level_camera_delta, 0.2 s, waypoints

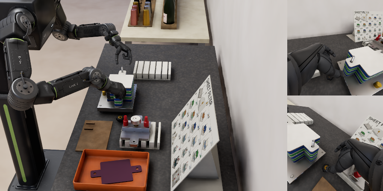R -132 943 1405, -2 95 32, 98 -4 18, 35, tips 13 6 105, 13 72 105, 5 36 62, -8 34 56, -18 33 50. L -114 941 1714, -5 74 -67, -100 0 8, 35, tips 13 -6 105, 13 -72 106, 5 -36 62, -8 -34 56, -18 -32 50. Base. Camera 1882, -1 56 83, 100 1 0

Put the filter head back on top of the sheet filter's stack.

R505489479481486496501t500500500m500500500r500500499l500500500 L500489509502500500501t500500500i500501500m500500500r500500500l500500500 B500500500
